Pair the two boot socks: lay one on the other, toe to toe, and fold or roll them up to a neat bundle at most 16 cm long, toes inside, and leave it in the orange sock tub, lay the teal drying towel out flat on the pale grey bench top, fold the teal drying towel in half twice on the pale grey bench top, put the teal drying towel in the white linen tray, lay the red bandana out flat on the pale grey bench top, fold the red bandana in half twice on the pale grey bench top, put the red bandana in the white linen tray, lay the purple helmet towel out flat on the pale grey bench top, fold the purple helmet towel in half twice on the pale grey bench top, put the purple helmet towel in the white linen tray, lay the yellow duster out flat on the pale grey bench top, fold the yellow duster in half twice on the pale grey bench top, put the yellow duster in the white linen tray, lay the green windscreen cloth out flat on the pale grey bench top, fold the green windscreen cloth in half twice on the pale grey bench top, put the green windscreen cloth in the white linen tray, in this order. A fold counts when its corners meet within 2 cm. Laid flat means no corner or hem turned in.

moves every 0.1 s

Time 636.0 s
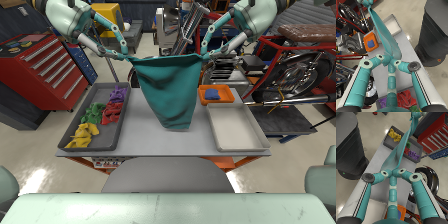C552 R526539331429571500500500600002t500491647i508505645m495506645e615537298 L463540331570571500500500400000t500504644i514495646m496497645e373525288 E500552

hold
hold
hold
hold
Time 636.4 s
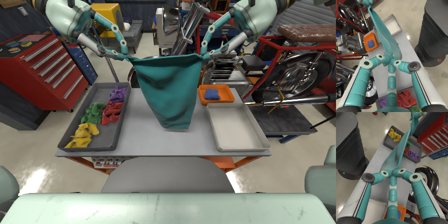C552 R526539331429571500500500600002t500491647i508505645m495506645e615537298 L463540331570571500500500400000t500504644i514495646m496497645e373525288 E500552

hold
hold
hold
hold
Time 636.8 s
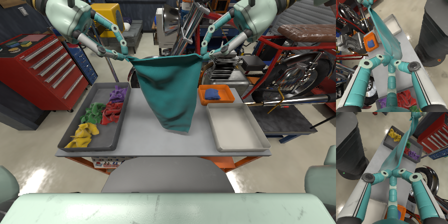C552 R526539331429571500500500600002t500491647i508505645m495506645e615537298 L463540331570571500500500400000t500504644i514495646m496497645e373525288 E500552

hold
hold
hold
hold
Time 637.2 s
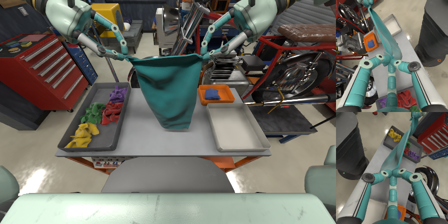C552 R526539331429571500500500600002t500491647i508505645m495506645e615537298 L463540331570571500500500400000t500504644i514495646m496497645e373525288 E500552

hold
hold
hold
L500499498507507500500
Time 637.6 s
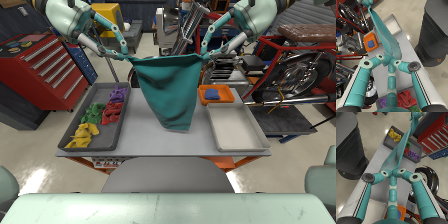C552 R526539331429571500500500600002t500491647i508505645m495506645e615537298 L463540331570571500500500400000t500504644i514495646m496497645e373525288 E500552

L500498498516515500500
L499498498527526500500
L499498499534534500500
L499498499539539500500
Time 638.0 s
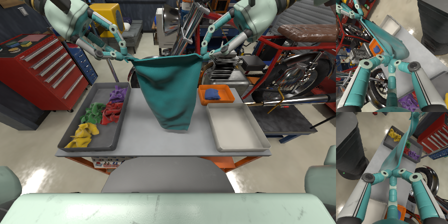C552 R526539331429571500500500600002t500491647i508505645m495506645e615537298 L463540331571571501472529408000t500504644i514495646m496498645e373528289 E500552

L500498499541541501500
L500499499542542501500
L500499498542542501500
L500499499542542500500
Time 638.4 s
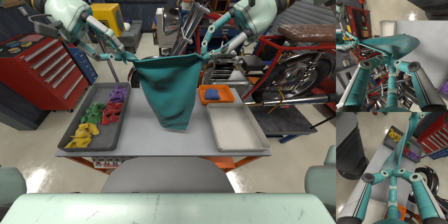C552 R526539331429571500500500600002t500491647i508505645m495506645e615537298 L463540331570571501441559445000t500504644i513493646m495498645e375534293 E500552

L500499499542542500500
L500499499542542500500e507516512
L500499498542542501500
L500498498542542501500
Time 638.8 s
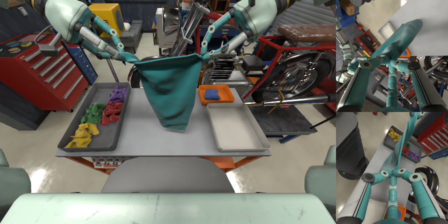C552 R526539331429571500500500600002t500491647i508505645m495506645e615537298 L463539331571570501430570517000t500504644i512492646m495499645e376539296 E500552

L500498498542542501500
L501498498542542500500
L501499498542542500500
L500499498542542500500
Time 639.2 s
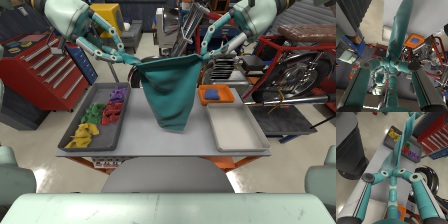C552 R526539331429571500500500600002t500491647i508505645m495506645e615537298 L464539331571570501453547574000t500504644i510490646m494500645e379545300 E500552

L500499498541541501500
L500498499535535501500
L500498499527527500500
L500499499516516500500
